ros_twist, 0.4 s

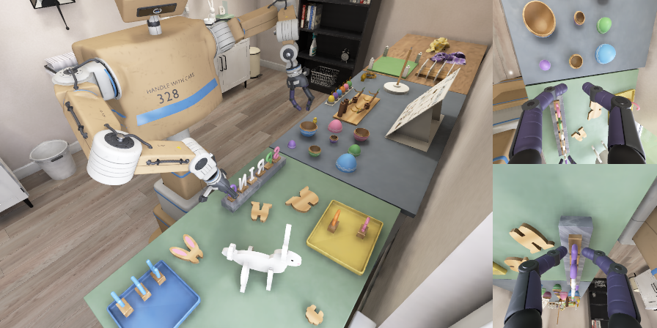R 324 -50 836, 1 42 -91, -100 3 0, 23, tips 0 -20 146, 0 19 147. L 360 401 1000, 32 11 -94, 95 -5 32, 23, tips 0 20 146, 0 -20 147. Base. Camera 784 -501 1547, -48 58 -66, 78 62 -2

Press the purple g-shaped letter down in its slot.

right_twist: {linear: {x: 0.000, y: 0.000, z: 0.000}, angular: {x: 0.00, y: 0.00, z: 0.00}}
right_gripper: {position: 0.007}
right_thumb: {thumb_x: 0.000, thumb_y: 0.024, thumb_z: 0.000}
right_index: {index_x: 0.000, index_y: -0.020, index_z: 0.000}
left_twist: {linear: {x: 0.000, y: 0.000, z: 0.000}, angular: {x: 0.00, y: 0.00, z: 0.00}}
left_gripper: {position: 0.023}
left_thumb: {thumb_x: 0.000, thumb_y: 0.000, thumb_z: 0.000}
left_index: {index_x: 0.000, index_y: 0.000, index_z: 0.000}
cmd_vel: {linear: {x: 0.000, y: 0.000}, angular: {z: 0.000}}
